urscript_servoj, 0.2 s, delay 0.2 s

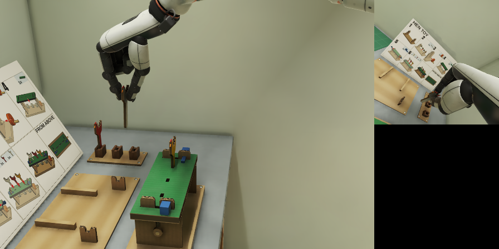R joints 16 6 86 -5 54 -41, 685 -139 234, 10 -14 -98, 99 7 9, 0, tips 21 55 176, 23 77 178, 9 64 89, -15 61 80, -31 60 72. Torso joints 316. Base. Camera 301 630 534, 27 -87 -41, -96 -29 -1
servoj([0.2784, 0.0984, 1.5023, -0.0797, 0.9351, -0.7129])
rq_move(255)
set_thumb([0.021, 0.055, 0.176])
set_index([0.023, 0.077, 0.178])
set_middle([0.009, 0.064, 0.089])
set_ring([-0.015, 0.061, 0.080])
set_little([-0.031, 0.060, 0.072])
set_torso([0.316])
set_base([0.000, 0.000, 0.0000])

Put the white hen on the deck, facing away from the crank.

servoj([0.1975, -0.0384, 1.6501, -0.1475, 0.9213, -0.6003])
set_thumb([0.022, 0.063, 0.173])
set_index([0.024, 0.069, 0.176])
set_ring([-0.015, 0.061, 0.079])
set_little([-0.030, 0.059, 0.073])
